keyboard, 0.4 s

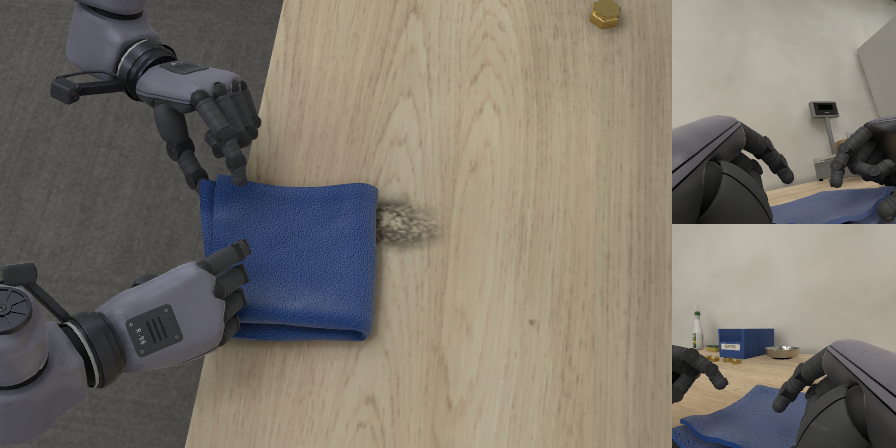R -130 880 528, 30 64 70, 89 -46 3, 24, tips 15 19 124, 23 74 126, 5 43 74, -11 40 66, -27 37 59. L -128 876 621, 39 50 -77, -63 76 17, 32, tips 15 -15 125, 23 -79 126, 5 -44 74, -11 -40 66, -27 -37 59. Base. Camera 918, -2 84 55, 100 2 0

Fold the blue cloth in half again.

R> x1 L> d16 r8 s4 i1 e4 j7
